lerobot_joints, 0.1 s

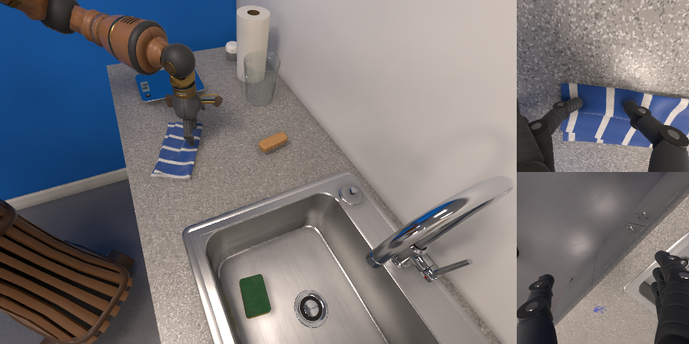R joints 54 0 62 0 -115 -90, 700 -237 1136, 0 0 -100, 0 100 0, 126, tips 0 -75 145, 23 74 147, 0 74 147, -23 74 147. L joints -8 48 99 -133 88 -61, 409 488 932, 0 0 -100, 38 -92 -1, 53, tips 0 36 145, 23 -103 129, 0 -34 147, -23 -101 131. Torso joints 928. Camera 766 7 1507, -16 58 -80, 93 35 6
{"right_j1.pos": 53.6, "right_j2.pos": 0.0, "right_j3.pos": 61.7, "right_j4.pos": -0.1, "right_j5.pos": -115.2, "right_j6.pos": -90.0, "right_grip.pos": 100, "right_thumb_x.pos": 0.0, "right_thumb_y.pos": -75.3, "right_thumb_z.pos": 145.1, "right_index_x.pos": 23.0, "right_index_y.pos": 73.6, "right_index_z.pos": 146.7, "right_middle_x.pos": 0.0, "right_middle_y.pos": 73.6, "right_middle_z.pos": 146.7, "right_ring_x.pos": -23.0, "right_ring_y.pos": 73.6, "right_ring_z.pos": 146.7, "left_j1.pos": -8.0, "left_j2.pos": 48.0, "left_j3.pos": 99.0, "left_j4.pos": -132.8, "left_j5.pos": 88.3, "left_j6.pos": -61.0, "left_grip.pos": 42, "left_thumb_x.pos": 0.0, "left_thumb_y.pos": 36.5, "left_thumb_z.pos": 144.8, "left_index_x.pos": 23.0, "left_index_y.pos": -102.7, "left_index_z.pos": 128.8, "left_middle_x.pos": 0.0, "left_middle_y.pos": -34.5, "left_middle_z.pos": 146.8, "left_ring_x.pos": -23.0, "left_ring_y.pos": -100.9, "left_ring_z.pos": 130.7, "t1.pos": 927.6}

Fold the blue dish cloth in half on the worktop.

{"right_j1.pos": 53.5, "right_j2.pos": 0.0, "right_j3.pos": 62.0, "right_j4.pos": 0.0, "right_j5.pos": -115.3, "right_j6.pos": -90.0, "right_grip.pos": 100, "right_thumb_x.pos": 0.0, "right_thumb_y.pos": -75.3, "right_thumb_z.pos": 145.1, "right_index_x.pos": 23.0, "right_index_y.pos": 73.6, "right_index_z.pos": 146.8, "right_middle_x.pos": 0.0, "right_middle_y.pos": 73.6, "right_middle_z.pos": 146.8, "right_ring_x.pos": -23.0, "right_ring_y.pos": 73.6, "right_ring_z.pos": 146.8, "left_j1.pos": -8.3, "left_j2.pos": 48.1, "left_j3.pos": 99.1, "left_j4.pos": -132.8, "left_j5.pos": 88.0, "left_j6.pos": -60.8, "left_grip.pos": 43, "left_thumb_x.pos": 0.0, "left_thumb_y.pos": 36.9, "left_thumb_z.pos": 144.8, "left_index_x.pos": 23.0, "left_index_y.pos": -102.8, "left_index_z.pos": 128.8, "left_middle_x.pos": 0.0, "left_middle_y.pos": -35.4, "left_middle_z.pos": 146.8, "left_ring_x.pos": -23.0, "left_ring_y.pos": -103.1, "left_ring_z.pos": 129.4, "t1.pos": 927.6}
